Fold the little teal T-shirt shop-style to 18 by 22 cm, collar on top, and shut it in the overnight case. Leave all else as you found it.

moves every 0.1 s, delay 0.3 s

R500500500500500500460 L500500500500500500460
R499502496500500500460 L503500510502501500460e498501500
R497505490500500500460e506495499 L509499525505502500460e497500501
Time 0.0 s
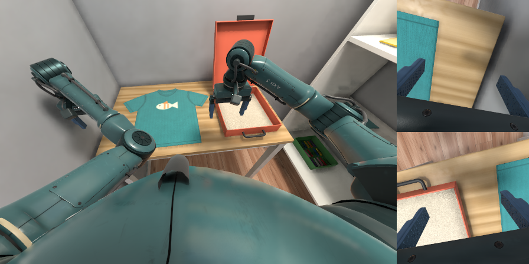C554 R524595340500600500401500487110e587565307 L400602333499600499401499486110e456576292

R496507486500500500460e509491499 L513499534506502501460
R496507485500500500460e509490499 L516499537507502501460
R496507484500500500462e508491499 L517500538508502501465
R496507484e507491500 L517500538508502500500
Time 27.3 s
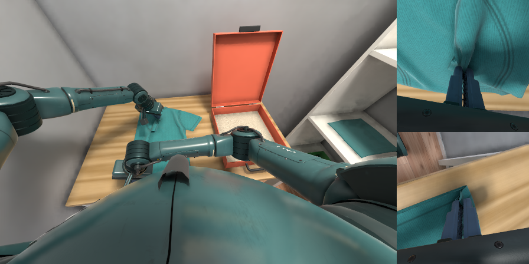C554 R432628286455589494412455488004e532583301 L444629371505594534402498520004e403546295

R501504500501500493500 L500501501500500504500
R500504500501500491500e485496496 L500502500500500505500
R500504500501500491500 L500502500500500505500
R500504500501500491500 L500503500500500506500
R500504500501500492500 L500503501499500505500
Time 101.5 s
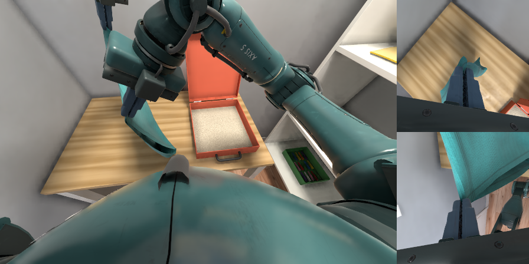C554 R459547297437577491572563530002e551548320 L424531374456587523577524559004e421500294

R484480498500500505500 L481480497500505504500
R484480498500500504500 L481481497499505504500
R484481498500499504500 L481481496499504504500
R483481497499499504500 L481481495500504504500
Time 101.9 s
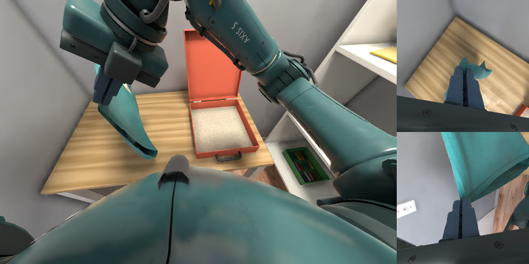C554 R452538296432572491567567530002e545543320 L416522372453584527581529552004e418497290

R483482496500500504500 L481482495500504503500
R483483497500500504500 L481483496499504503500e496491492
R483484497500500504500 L482484496499503503500
R484486497500500504500 L484486496500503503500
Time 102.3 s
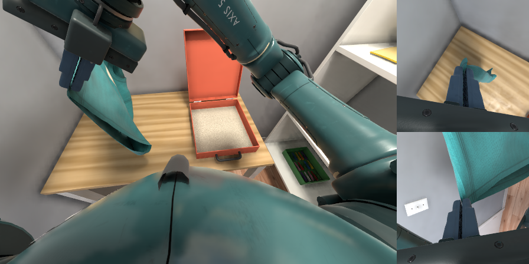C554 R445529294428568490563571531002e539539319 L407513370450581529582534546004e415494287

R490491498 L489492497500502502500
hold
hold
R501500500
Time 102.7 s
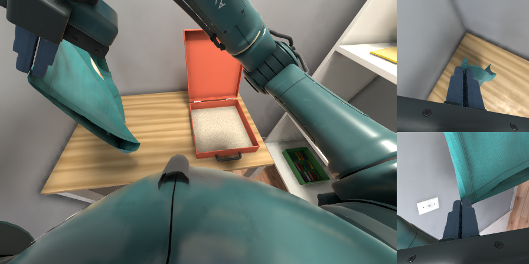C554 R438523293425565490560574531002e534535318 L401508368448580531582537543004e413492285

hold
hold
hold
hold
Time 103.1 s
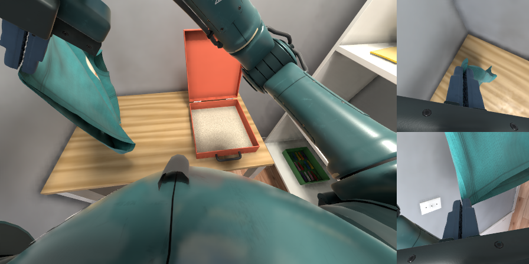C554 R438523293424565490559574531002e534535318 L401507368448580531582537543004e413492285

hold
hold
hold
hold
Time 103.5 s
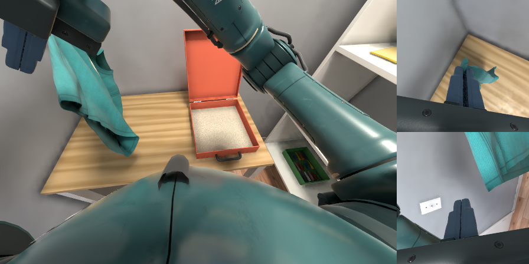C554 R438523293424565490559574531000e534535318 L401507368448580531582537543004e413492285

hold
hold
hold
hold
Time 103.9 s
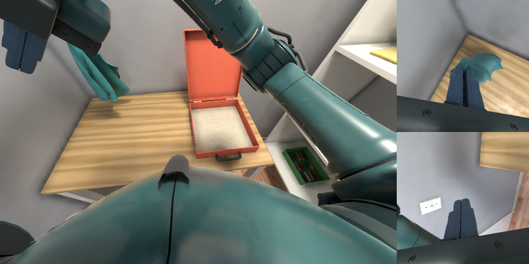C554 R438523293424565490559574531000e534535318 L401508368448580531582537543004e413492285

hold
hold
hold
hold
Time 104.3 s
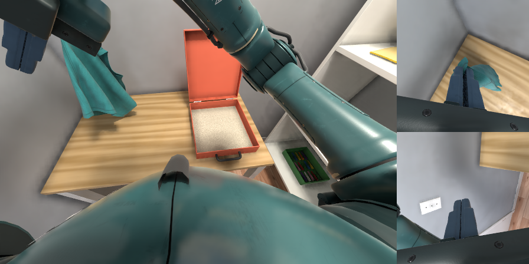C554 R438523293424565490559574531000e534535318 L401508368448580531582537543004e413492285

hold
hold
hold
hold
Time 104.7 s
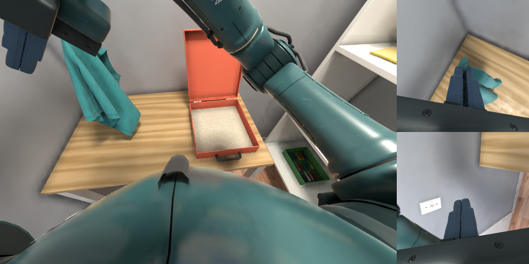C554 R438523293424565490559574531000e534535318 L401508368448580531582537543004e413492285

hold
hold
hold
hold
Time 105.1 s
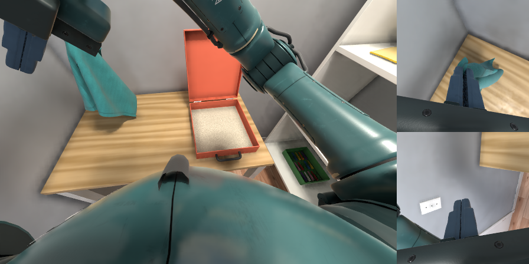C554 R438523293424565490559574531000e534535318 L401508368448580531582537543004e413492285

hold
hold
hold
hold
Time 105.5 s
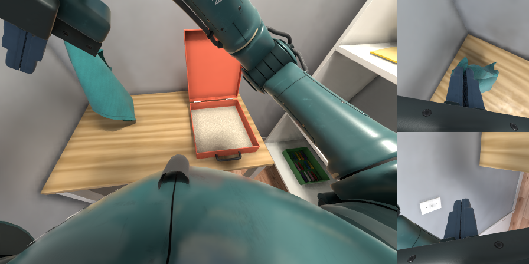C554 R438523293424565490559574531000e534535318 L401508368448580531582537543004e413492285

hold
hold
hold
hold
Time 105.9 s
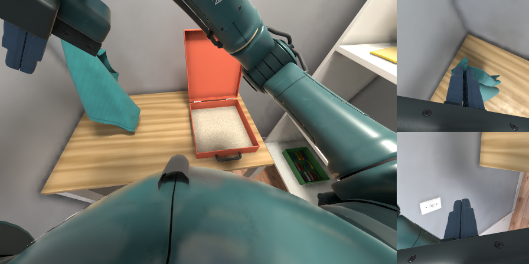C554 R438523293424565490559574531000e534535318 L401508368448580531582537543004e413492285

hold
hold
hold
hold
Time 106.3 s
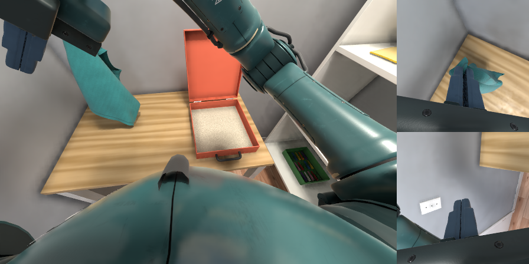C554 R438523293424565490559574531000e534535318 L401508368448580531582537543004e413492285

hold
hold
hold
hold
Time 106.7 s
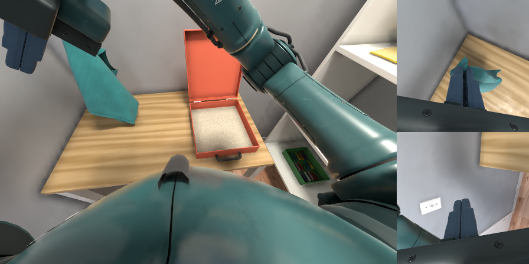C554 R438523293424565490559574531000e534535318 L401508368448580531582537543004e413492285

hold
hold
hold
hold
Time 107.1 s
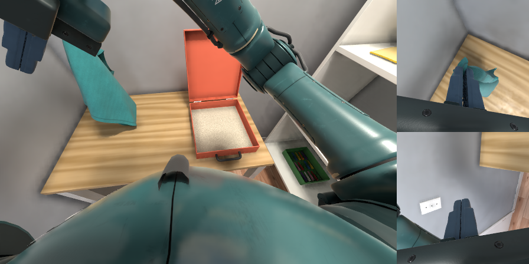C554 R438523293424565490559574531000e534535318 L401508368448580531582537543004e413492285

hold
hold
hold
hold
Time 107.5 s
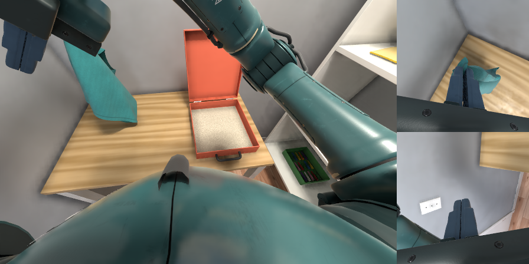C554 R438523293424565490559574531000e534535318 L401508368448580531582537543004e413492285

hold
hold
hold
hold
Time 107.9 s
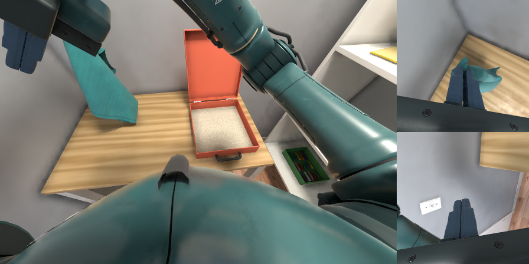C554 R438523293424565490559574531000e534535318 L401508368448580531582537543004e413492285

hold
hold
hold
hold
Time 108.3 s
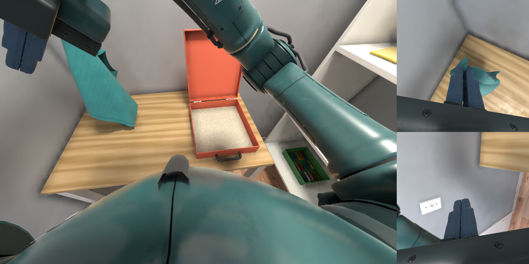C554 R438523293424565490559574531000e534535318 L401508368448580531582537543004e413492285

hold
hold
hold
hold
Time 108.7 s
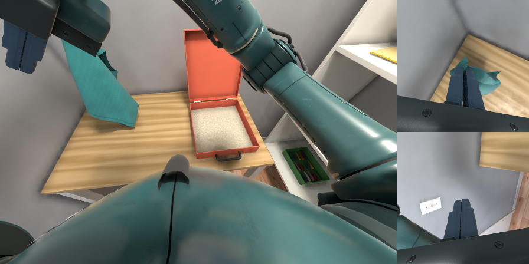C554 R438523293424565490559574531000e534535318 L401508368448580531582537543004e413492285

hold
hold
hold
hold
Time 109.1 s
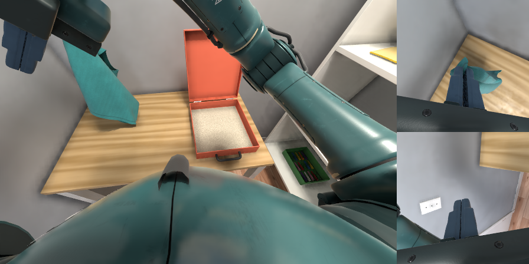C554 R438523293424565490559574531000e534535318 L401508368448580531582537543004e413492285

hold
hold
hold
hold
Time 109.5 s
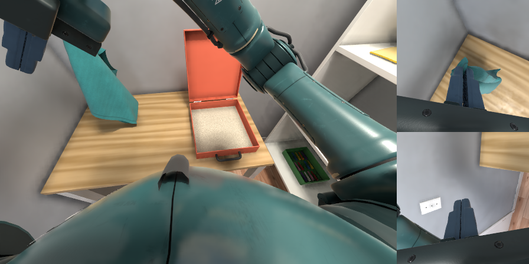C554 R438523293424565490559574531000e534535318 L401508368448580531582537543004e413492285

hold
hold
hold
hold
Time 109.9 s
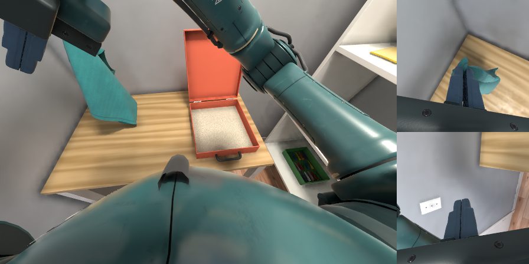C554 R438523293424565490559574531000e534535318 L401508368448580531582537543004e413492285

hold
hold
hold
hold
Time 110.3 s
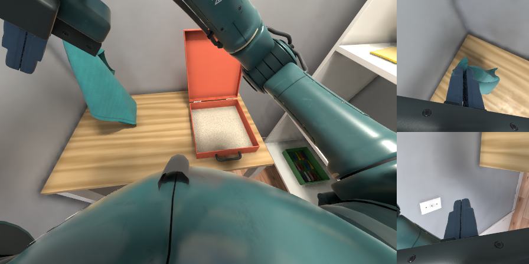C554 R438523293424565490559574531000e534535318 L401508368448580531582537543004e413492285

hold
hold
hold
hold
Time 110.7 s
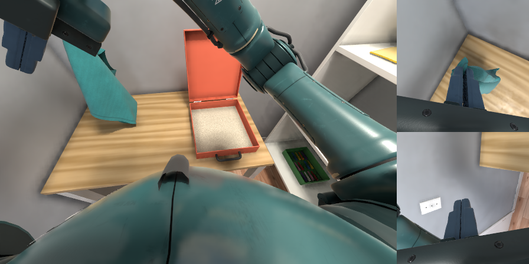C554 R438523293424565490559574531000e534535318 L401508368448580531582537543004e413492285

hold
hold
hold
hold
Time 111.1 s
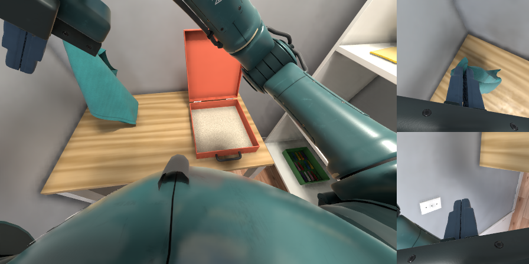C554 R438523293424565490559574531000e534535318 L401508368448580531582537543004e413492285

hold
hold
hold
hold
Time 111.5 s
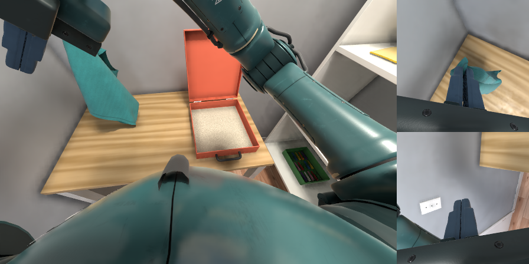C554 R438523293424565490559574531000e534535318 L401508368448580531582537543004e413492285

hold
hold
hold
hold
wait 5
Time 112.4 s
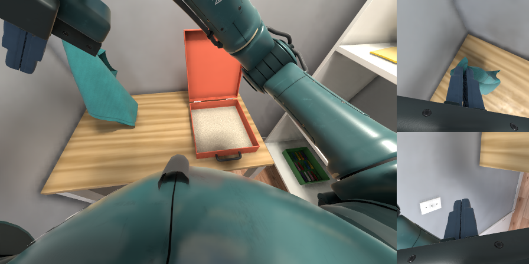C554 R438523293424565490559574531000e534535318 L401508368448580531582537543004e413492285

hold
hold
hold
hold
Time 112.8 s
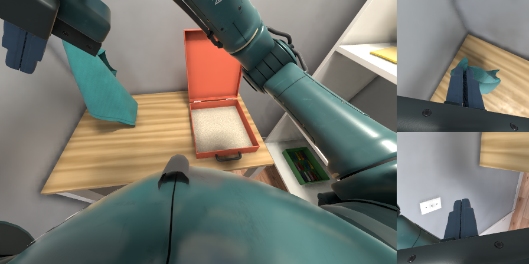C554 R438523293424565490559574531000e534535318 L401508368448580531582537543004e413492285

hold
hold
hold
hold
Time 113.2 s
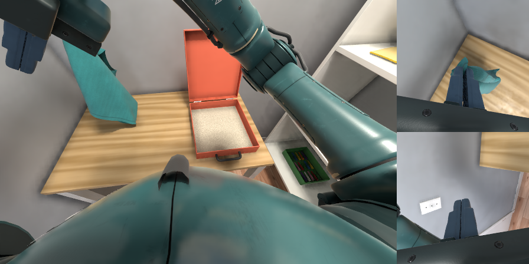C554 R438523293424565490559574531000e534535318 L401508368448580531582537543004e413492285

hold
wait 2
R507512504503504497540 L505498499502499496500
R514525508506508493540 L509497498505498492500
R518531510508510491540 L512496498506497491500
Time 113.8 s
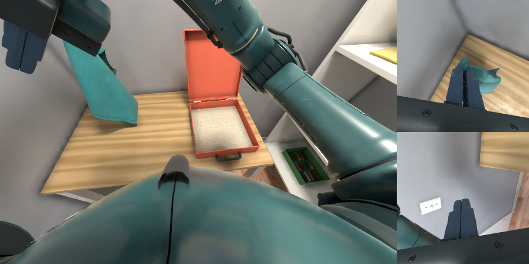C554 R438523293424565490559574531000e534535318 L401508368448580531582537543004e413492285

R518530510508511491538 L512496498506497491500
R518530510508511491500 L512496499506497491500
R518529510508511491500 L512495499506497491500
R519529509508510491500 L512496498506497490500
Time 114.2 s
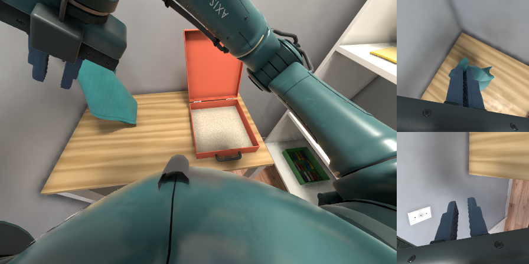C554 R444533296430572504569566530025e539535320 L405506368455582534584526548004e411491283

R519528509509510491500 L512496498506497490500
R517528509509510492500 L512495498506497490500
R516527509509509492500 L513495499506496490500
R515525509510507492500 L514496498507494490500
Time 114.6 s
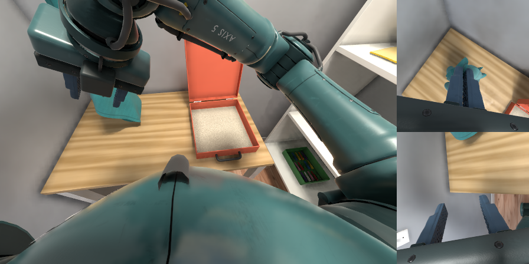C554 R453546301443579525582552525050e543534320 L410505367466585541584508554004e408491282

R513523509512505492500 L515498498506492490500
R510521510512503492500 L516498498506490489500
R509519510513502492500 L517498498506489489500
R508519510513502492500 L517498497506489489500e498497496
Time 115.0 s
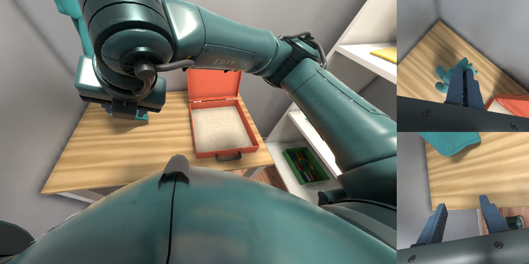C554 R459557305456579543590539522050e544533320 L416503366474585546579491560004e406491280

R508519510513502492500 L517497497506489489500e499496496
R508518510513502492500e493489498 L516497497506489488500
R508518510513502493500e491481496 L517498498506489488500
R508518510513502493500e491477496 L516498498506489488500
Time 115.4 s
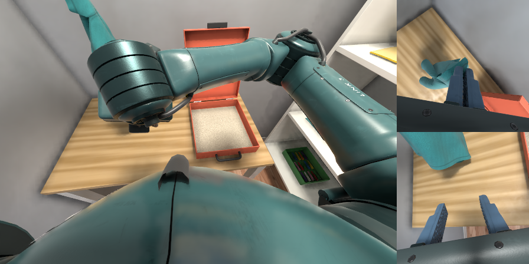C554 R462564309464575556593526525050e542532320 L422502366479584549568476569004e406490279

R508518510513502493500e485478493 L517498498505490489500
R508518510513502492500e483479493 L517498498505490489500
R507518510513502492500e479481491 L517497498506489489500
R507518510513502492500e477484490 L516497498506489489500
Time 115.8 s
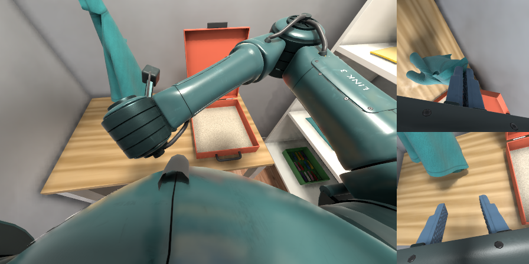C554 R466572313474566571596511526050e538523318 L429501365485583554551460576004e405490278

R507518509513502492500e473489488 L517497498506489489500
R507517509513502492500e476496491 L517497498506489488500
R507515508512502493500e478503492 L516497497506490489500
R505510505507501496500 L509498498503493493500
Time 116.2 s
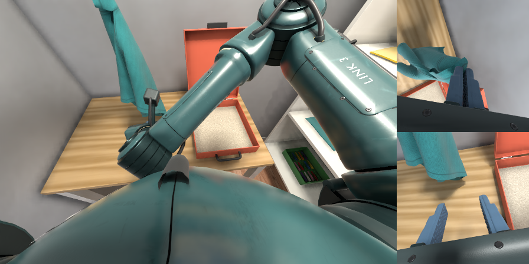C554 R469579318483553583597495524050e529517314 L436500364489580558531447579004e404489277

hold
L501501500
hold
L500500500
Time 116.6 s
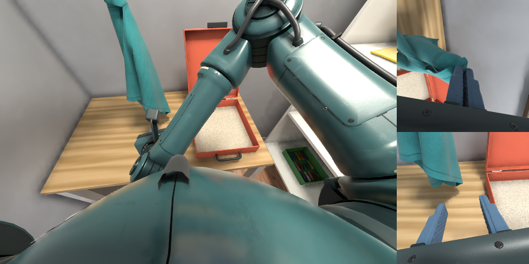C554 R471584320488542590597484520050e523518312 L441499363491578562515439578004e404489277

hold
L500500500501500500500
L500500500
hold
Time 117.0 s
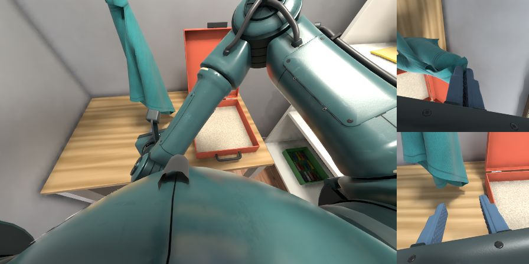C554 R471584320488543590597485520050e523518312 L442499363491578562515439578004e404489277

hold
hold
hold
hold
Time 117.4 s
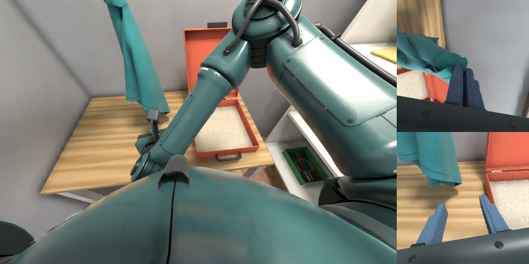C554 R471584320488543590597485520050e523518312 L442499363491577563515439578004e404489277

hold
hold
hold
hold
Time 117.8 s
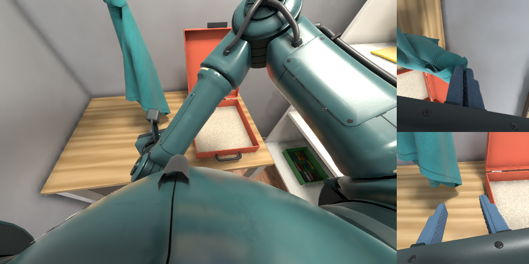C554 R471584320488543590597485520050e523518312 L442499363491577563515439578004e404489277

hold
hold
hold
hold
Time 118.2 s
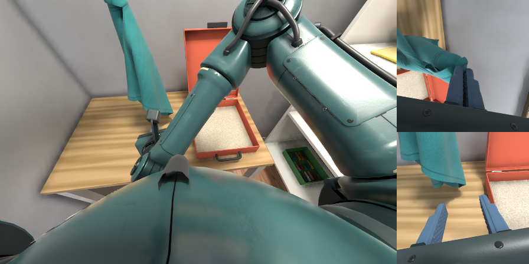C554 R471584320488543590597485520050e523518312 L442499363491577563515439578004e404489277

hold
hold
hold
hold
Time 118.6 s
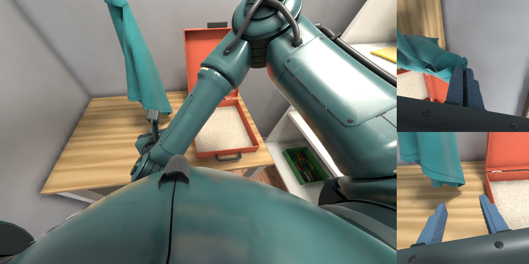C554 R471584320488543590597485520050e523518312 L442499363491577563515439578004e404489277

hold
hold
hold
hold
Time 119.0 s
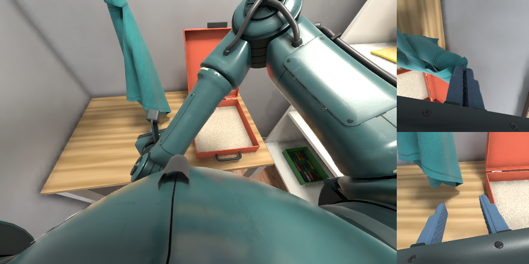C554 R471584320488543590597485520050e523518312 L442499363491577563515439578004e404489277

hold
hold
hold
hold
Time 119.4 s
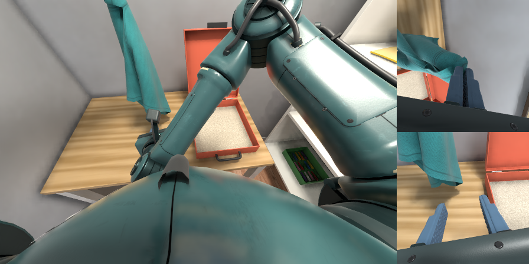C554 R471584320488543590597485520050e523518312 L442499363491577563515439578004e404489277

hold
hold
hold
R510502499495500501500 L502500488499500500500
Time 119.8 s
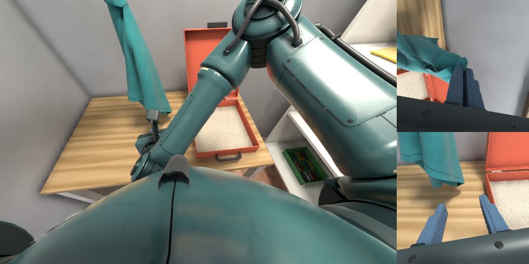C554 R471584320488543590597485520050e523518312 L442499363491577563515439578004e404489277

R521505499490501502500 L504500476498500500500
R528507499488501503500 L506499470497500499500
R528508499488501503500 L506499470496500499500
R528507499487501502500 L506499469e493493487
R527506498487501502500 L506499469497500500500
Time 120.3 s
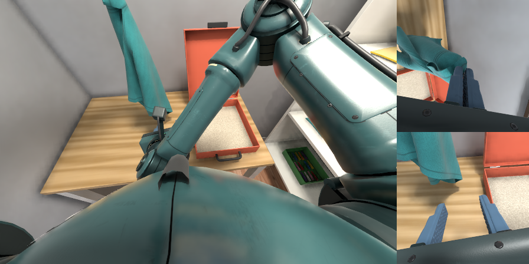C554 R478586320487552584597489521050e532517315 L443499356491579561515440579004e401488274

R527506498488501503500e541496504 L506498468497500500500
R527507499487501503500 L505499468496500499500
R525508499487501502500 L505500468496499499500
R523507499488501502500 L505502468
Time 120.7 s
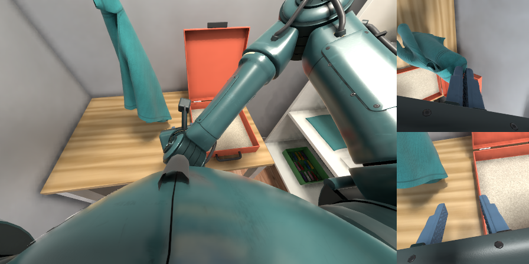C554 R489589319486566574598497521050e549517318 L446499343492581558515444581004e398486269

R519507499489501502500 L505501469497500500500
R515505500489501502500 L504501471496500500500
R512505501489501502500 L504501471496500499500e497496489
R510504502490501503500 L505501471497500499500e496496488
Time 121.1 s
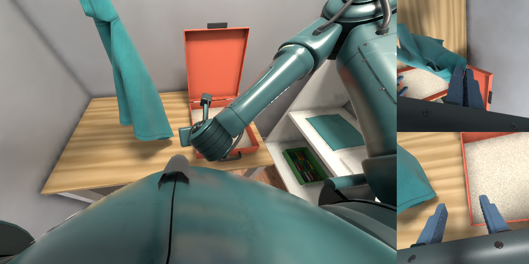C554 R499592319485577562598504520050e566517318 L448500329492583554514447584004e394486264

R509504502490501503500 L505501471497500500500e497497490
R509504502490501502500 L505502472497500500500e497497492
R510505501490501502500 L505503473496500499500e497497491
R510505501490501502500 L505503473497500499500
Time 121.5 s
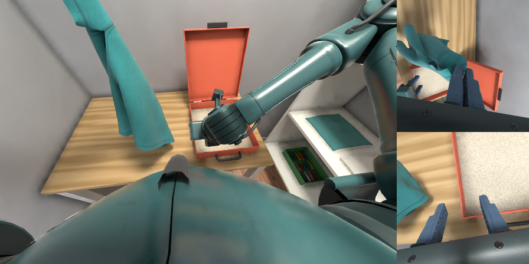C554 R503594319482585549598510518050e578518315 L450500317493586551514451586004e393484260

R509505501490501502500 L504504476497500500500
R507504502491501501500 L503506482497500500500
R504503502492500501500e508499495 L501510493
R502502503494500501500 L499514503
